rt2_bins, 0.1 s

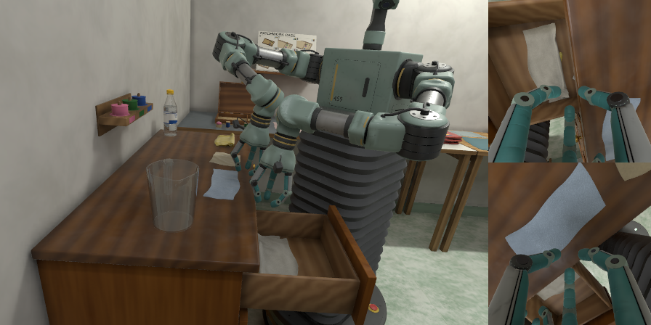R 458 -108 213, 9 -17 -98, -92 37 -15, 32, tips 0 -24 147, 21 12 146, -21 12 147. L 521 53 193, 19 -6 -98, 92 -33 20, 32, tips 0 24 146, 21 -12 147, -21 -12 147. Base. Camera 1062 551 565, -63 -70 -35, -76 65 7

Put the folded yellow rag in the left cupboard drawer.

0 129 118 129 131 132 149 198 128 128 128 128 128 128 128 128 128 123 116 132 130 132 124 199 128 128 128 128 128 128 128 128 128 128 128 128
